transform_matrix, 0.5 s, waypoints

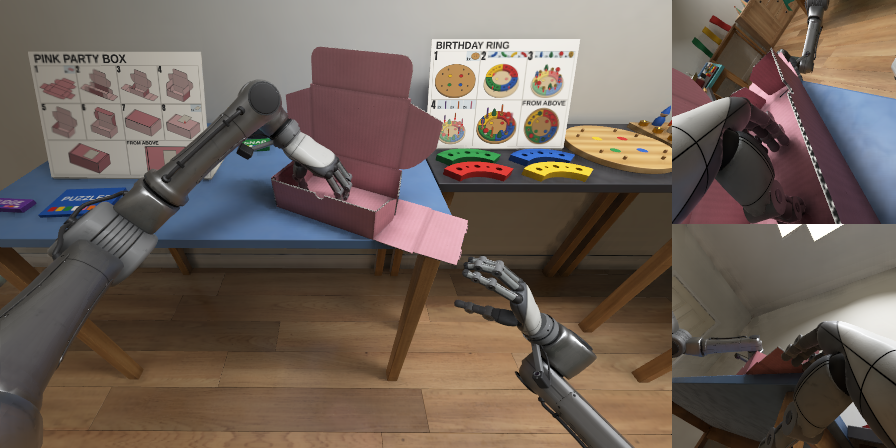R 482 -265 721, 46 88 -10, 5 9 99, 98, tips 9 -5 134, 25 108 136, 6 110 135, -11 110 131. L 673 30 819, 17 -11 -98, 37 93 -4, 65, tips 12 -10 133, 24 -91 135, 6 -92 135, -11 -93 132. Base. Head 0 41. Camera 136 -1 1207, 75 0 -66, 0 -100 0
right matrix: -0.887 0.048 0.458 0.482 0.461 0.090 0.883 -0.265 0.001 0.995 -0.102 0.721; gripper: 0.098; thumb: 0.009 -0.005 0.134; index: 0.025 0.108 0.136; middle: 0.006 0.110 0.135; ring: -0.011 0.110 0.131
left matrix: -0.914 0.368 0.170 0.673 0.354 0.929 -0.106 0.030 -0.197 -0.037 -0.980 0.819; gripper: 0.065; thumb: 0.012 -0.010 0.133; index: 0.024 -0.091 0.135; middle: 0.006 -0.092 0.135; ring: -0.011 -0.093 0.132
base: 0.000 0.000 0.000
head: -0.001 0.721

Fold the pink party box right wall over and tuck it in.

right matrix: -0.887 0.054 0.458 0.496 0.462 0.097 0.882 -0.238 0.003 0.994 -0.111 0.721; gripper: 0.094; thumb: 0.010 -0.004 0.134; index: 0.025 0.107 0.136; middle: 0.006 0.108 0.136; ring: -0.011 0.106 0.131
left matrix: -0.916 0.366 0.161 0.674 0.352 0.929 -0.111 0.030 -0.190 -0.045 -0.981 0.812; gripper: 0.064; thumb: 0.012 -0.011 0.134; index: 0.025 -0.092 0.135; middle: 0.006 -0.091 0.135
